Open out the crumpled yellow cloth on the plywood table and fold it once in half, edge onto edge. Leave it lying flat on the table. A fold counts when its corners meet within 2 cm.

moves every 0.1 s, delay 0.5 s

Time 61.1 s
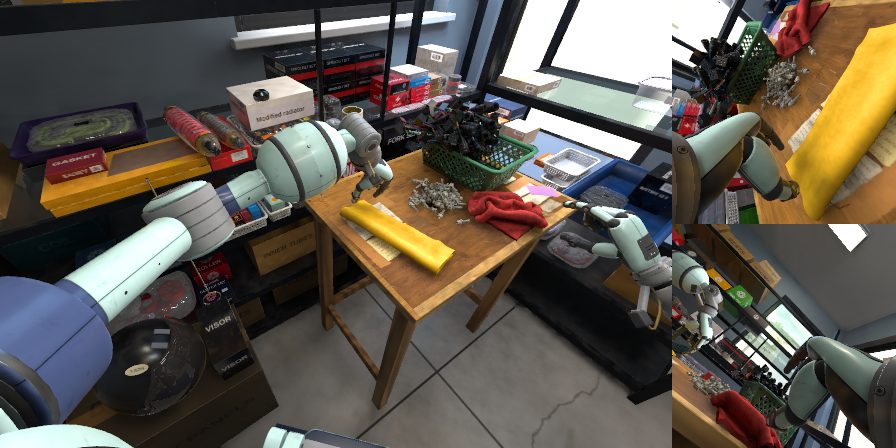C543 R623599359463535586474407527041t515508625i515585626m507544575r490540566e634555249 L519608395469593520418484445033t515484624i515417625m507457574r490460566e448565322

R501499500500501499500
R509501507498502496500
R517504514496502494500
R519505517495502493500
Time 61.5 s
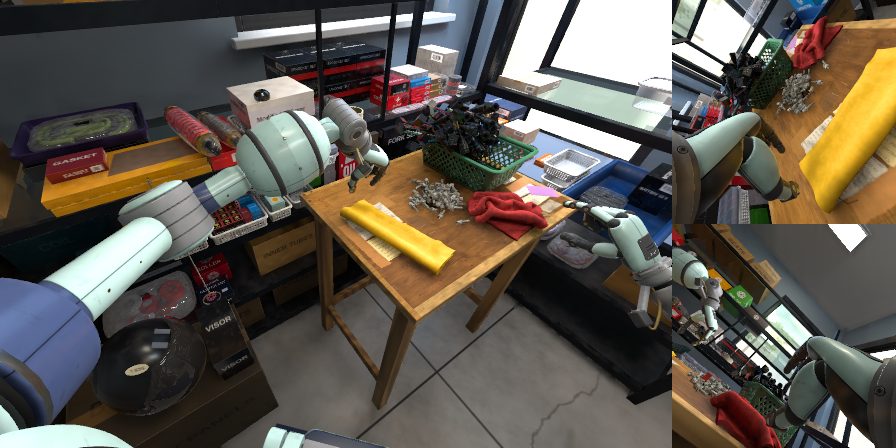C543 R623599359463535586474407527041t515508625i515585626m507544575r490540566e634555249 L517600395478595523417494444030t515484624i515422626m507457574r490460566e442566322

R518505516495503493500
R517504514496503494500
R514503511496503495500
R508502506
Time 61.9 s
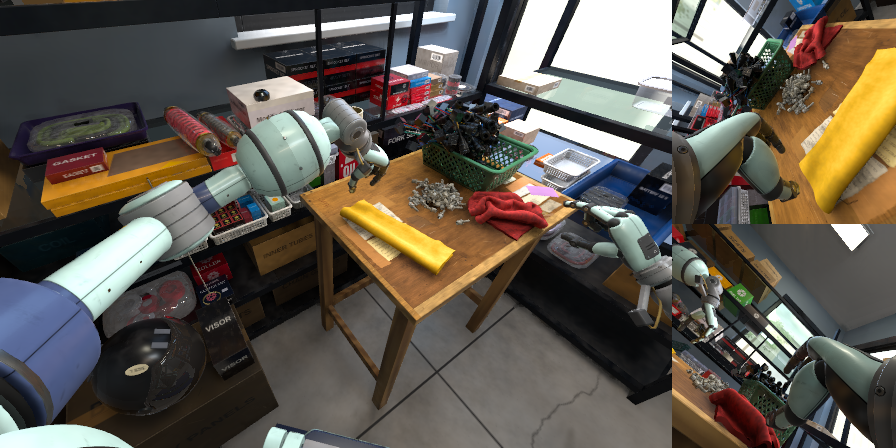C543 R626600361465538586471409529041t515508625i515585626m507544575r490540566e633556252 L517600395478595523417494444030t515484624i515422626m507457574r490460566e442566323

R502499501499501498500
hold
hold
R497490491497502499500 L492489493499497498500t500502500i500498500
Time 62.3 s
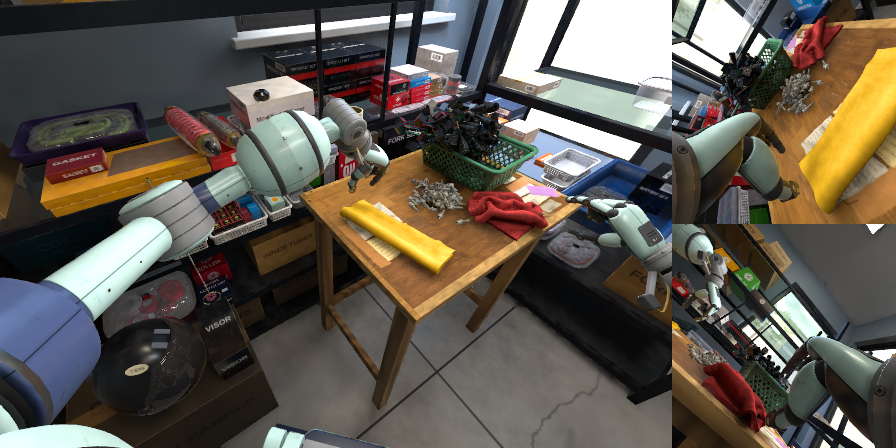C543 R633602367471546584465413535041t515508625i515585626m507544575r490540566e630557257 L517600395478595523417494444030t515484624i515422626m507457574r490460566e442565322

R495480486494503497500 L485480488499495497500t500506500i500494500
R493472481492503496500e517475473 L480472485498493496500t500507500i500493500
R491470479491503496500e515478473 L479471484498492496500
R492471478491503496500e512477474 L478470485498491496500
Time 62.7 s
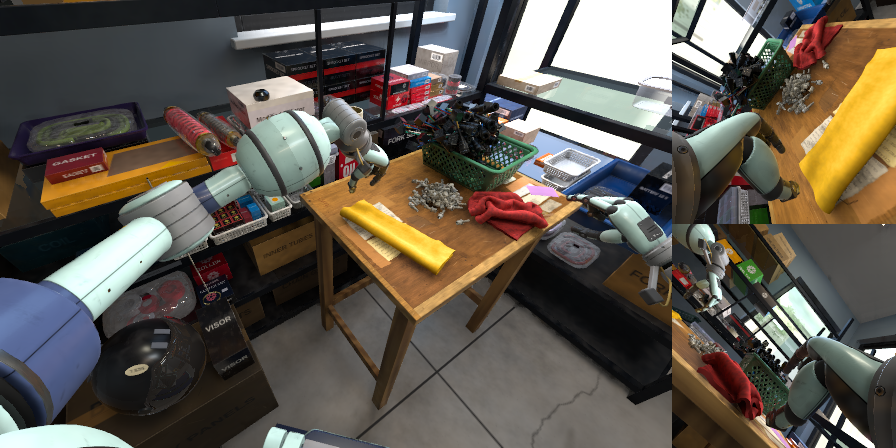C543 R635603369474548583462415537041t515508625i515585626m507544575r490540566e629557259 L517600395478595523417494444030t515484624i515422626m507457574r490460566e442565322

R492471479491503496500e508476478 L477471484497491496500i500499500e494498501
R492470479490503496500 L476470484497491495500e484491499
R492469479490503496500 L477469483497492495500
R494478483493503498500 L482477487498494497500
